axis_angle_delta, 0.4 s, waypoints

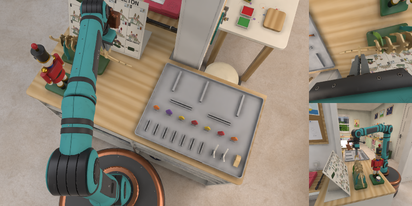R 606 235 228, 0 0 -100, -1 100 0, 5. Base. Camera 136 -189 1146, 32 13 -94, 39 -92 1

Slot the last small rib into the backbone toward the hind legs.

position: 0.7 3.2 -2.9; rotation: 0.99 0.10 0.09 0.4; gripper: 0.0
